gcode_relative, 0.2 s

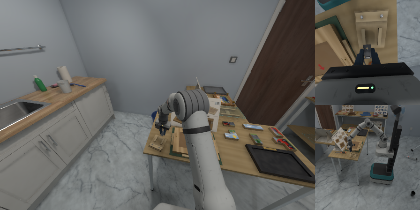R 585 227 882, 0 0 -100, 23 97 0, 21. Base. Camera 11 166 1531, 82 15 -55, 18 -98 0

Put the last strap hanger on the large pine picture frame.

G91 G1 X7.7 Y-23.2 Z1.2 A-0.4 B0.0 C2.6 S15.3
